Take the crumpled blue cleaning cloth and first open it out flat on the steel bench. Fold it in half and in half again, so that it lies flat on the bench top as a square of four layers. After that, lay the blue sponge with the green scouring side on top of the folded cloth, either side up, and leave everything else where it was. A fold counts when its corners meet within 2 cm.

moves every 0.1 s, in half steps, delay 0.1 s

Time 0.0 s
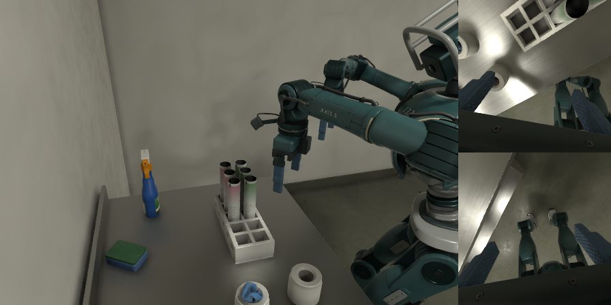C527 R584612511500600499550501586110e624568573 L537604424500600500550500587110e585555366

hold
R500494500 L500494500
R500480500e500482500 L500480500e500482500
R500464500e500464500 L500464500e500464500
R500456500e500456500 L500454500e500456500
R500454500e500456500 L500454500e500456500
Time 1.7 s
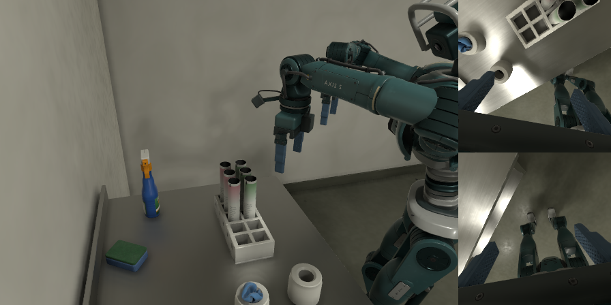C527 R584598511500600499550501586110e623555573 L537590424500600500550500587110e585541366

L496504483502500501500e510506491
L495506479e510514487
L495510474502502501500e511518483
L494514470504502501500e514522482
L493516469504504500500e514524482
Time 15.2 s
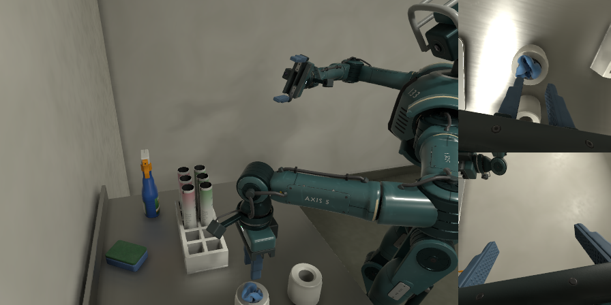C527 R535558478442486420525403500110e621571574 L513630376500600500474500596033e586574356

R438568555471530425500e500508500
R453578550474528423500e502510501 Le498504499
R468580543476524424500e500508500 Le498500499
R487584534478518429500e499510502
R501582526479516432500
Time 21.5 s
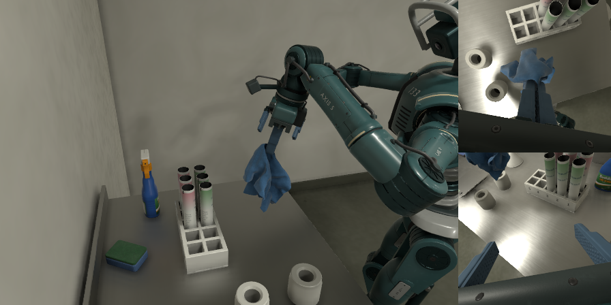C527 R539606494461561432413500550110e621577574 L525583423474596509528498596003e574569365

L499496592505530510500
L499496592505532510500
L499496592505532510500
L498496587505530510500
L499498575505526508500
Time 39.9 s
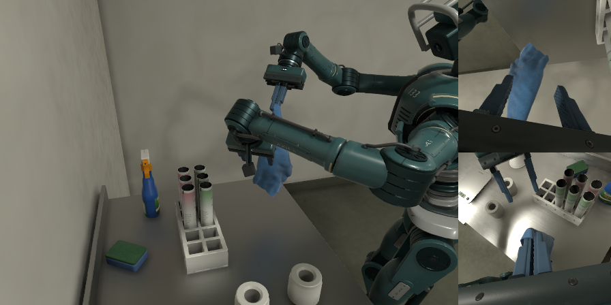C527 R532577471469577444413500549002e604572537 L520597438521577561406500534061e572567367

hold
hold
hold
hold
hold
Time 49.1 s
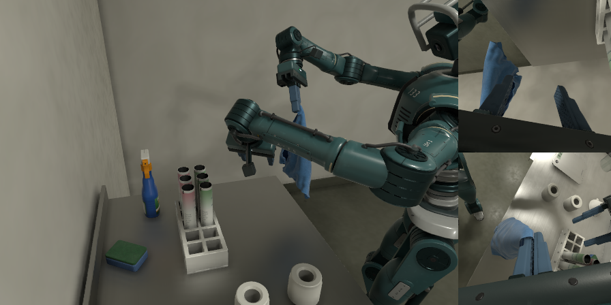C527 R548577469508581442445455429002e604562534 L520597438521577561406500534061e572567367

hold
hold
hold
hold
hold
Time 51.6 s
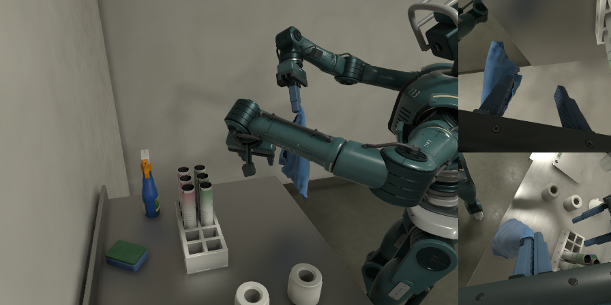C527 R548577469508581442445455430002e604562534 L520597438521577561406500534061e572567367

hold
hold
hold
hold
hold
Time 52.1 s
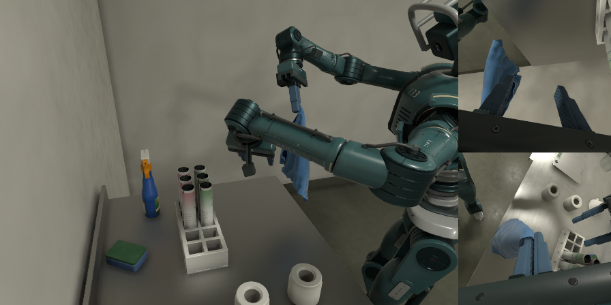C527 R548577469508581442445455430002e604562534 L520597438521577561406500534061e572567367

hold
hold
hold
hold
hold
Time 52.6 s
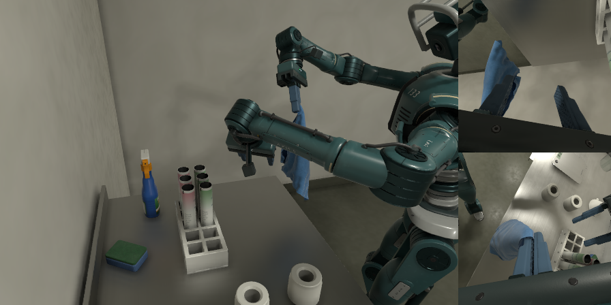C527 R548577469508581442445455430002e604562534 L520597438521577561406500534061e572567367

hold
hold
hold
hold
hold
hold
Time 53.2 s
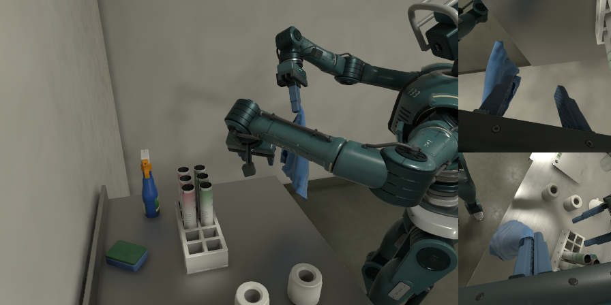C527 R548577469508581442445455430002e604562534 L520597438521577561406500534061e572567367

hold
hold
hold
hold
hold
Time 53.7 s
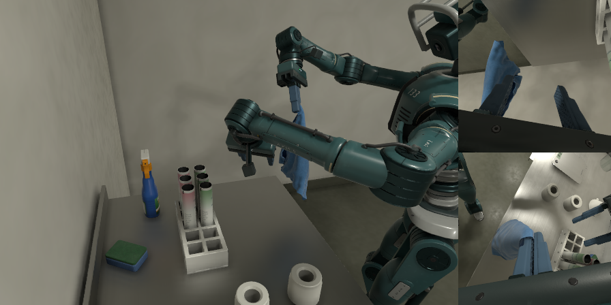C527 R548577469508581442445455430002e604562534 L520597438521577561406500534061e572567367

hold
hold
hold
hold
hold
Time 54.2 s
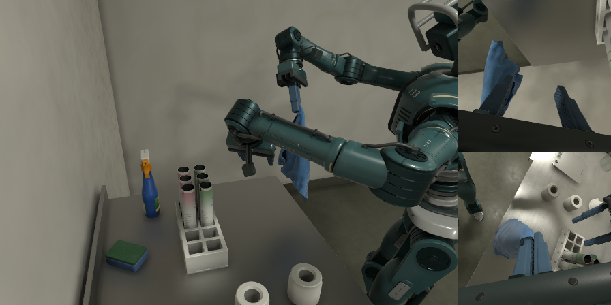C527 R548577469508581442445455430002e604562534 L520597438521577561406500534061e572567367

hold
hold
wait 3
L499502513502516501500
L500506523506532500500
L500510534508542501500
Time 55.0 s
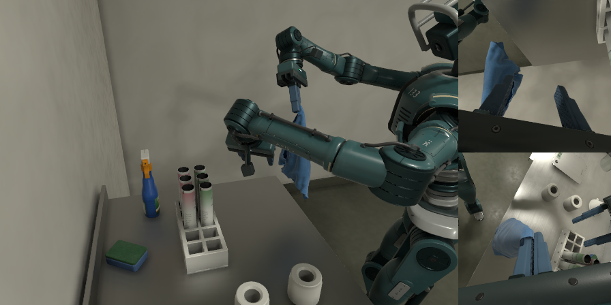C527 R548577469508581442445455430002e604562534 L520597439524576560408499538061e571566368

L498510538509550504500
L498510538509554504500
L498510538510554502500
L501510537510552502500
L501510537509552504500
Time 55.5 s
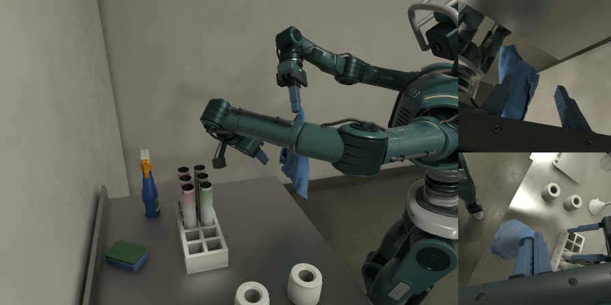C527 R548577469508581442445455430002e604562534 L520600449549572549435492576061e558563384

L502508533509550504500e467496575
L505508532509548504500e475496570
L510508536509550504500
L513510539509552504497
L516512541510554502500e487496577
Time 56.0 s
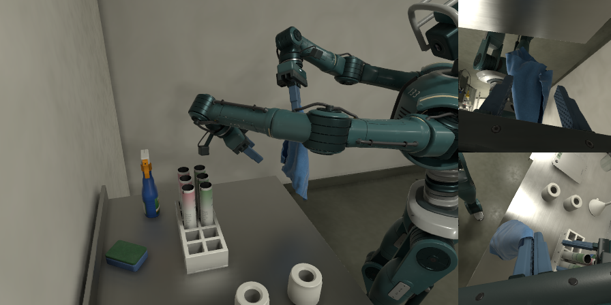C527 R548577469508581442445455430002e604562534 L521602459566570528478482596061e549563405

L519512540510554502500e494474581
L519508540509552504500e502460584
L519508540509552504500e508464585
L517508534509548504500e510472575
L514508529507540503497e511480560
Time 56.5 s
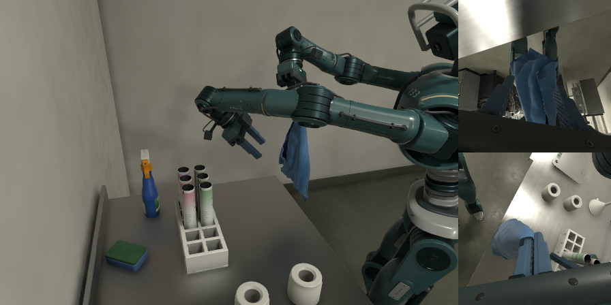C527 R548577469508581442445455430002e604562534 L526605470571571499528474592058e548557428

L509504516506522502500e506488534
L502502505502508501500
hold
hold
hold
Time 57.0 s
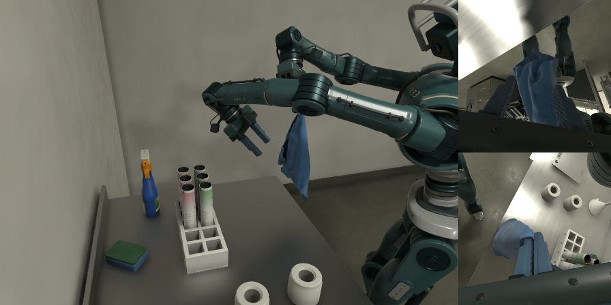C527 R548577469508581442445455430002e604562534 L528606474568572488546471584055e549554436

hold
L500500500
hold
hold
hold
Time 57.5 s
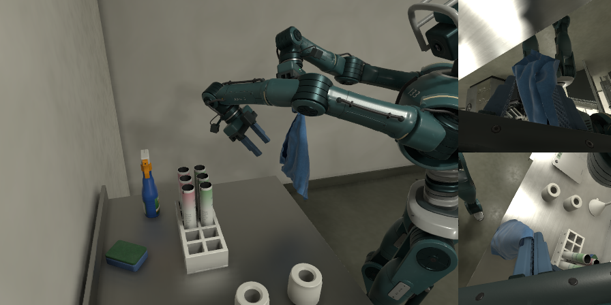C527 R548577469508581442445455430002e604562534 L528606474568572488546471584055e549554436

hold
hold
hold
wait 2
R497500503500494506500 L492500493510502508500
R493502508499488514500 L483498483521502517500e498484439
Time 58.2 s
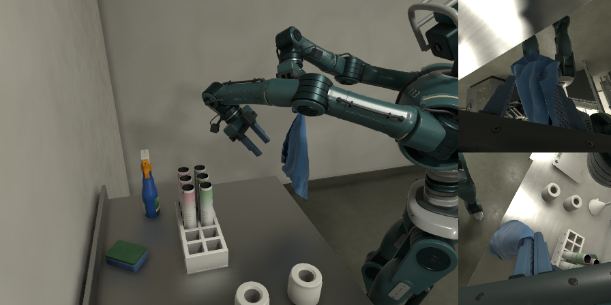C527 R548577469508581442445455430002e604562534 L528606474568572488546471584055e549554436

R491502507498486516500 L475496475529504524500e498490411
R489500506498486516500 L472496472533506530500e502494400
R488500508498486516500 L470496473537506532500e507502398
R489502511497486518500 L471494474537506532500e511514399
R490502509497486518500 L477496476535506531500
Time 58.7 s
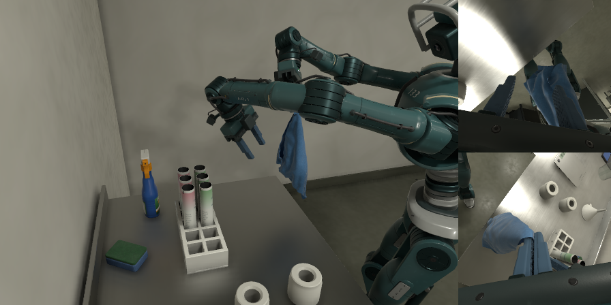C527 R545577471504581441461447425002e604563535 L521606468549587508557461572055e550552413

R490502509498486516500 L483498478535506531500
R490500509498486516500 L490500481534506528500
R488500508498486516500 L498504484532506528497
R488500508498484516500 L505506487532508529497
R491500507497484518500 L511508489533510530500
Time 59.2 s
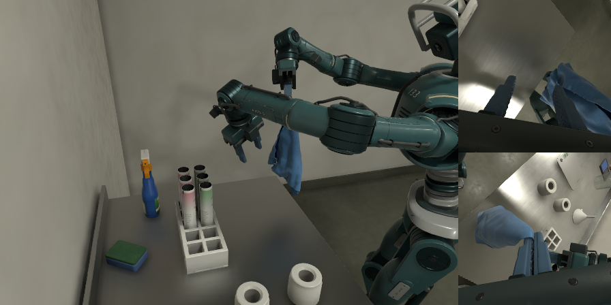C527 R542578474499580440481441422002e604564537 L517605462524590535573459555052e557557389

R491502507497486518500 L517510489533512530500
R490502509498486516500 L523514492533512532500
R490500509498486516500 L528514494535510533500
R490500509496486516500 L531512493533510530496
R490500509495486518500 L531512493533512532500
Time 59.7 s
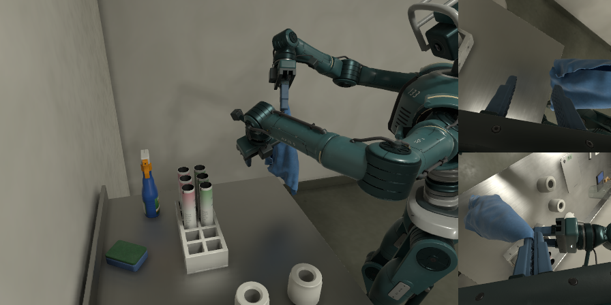C527 R540578476495578437502437422002e604566539 L522608459502579561589470535052e570568368

R490500509497486518500 L530512494533512532500
R491500507498488516500 L531512493535510531500
R492502505499488514500 L531512491533510530497
R493502506499490513500 L529510492530510529500e555530474
R493500506499492508500 L524508494525510525500
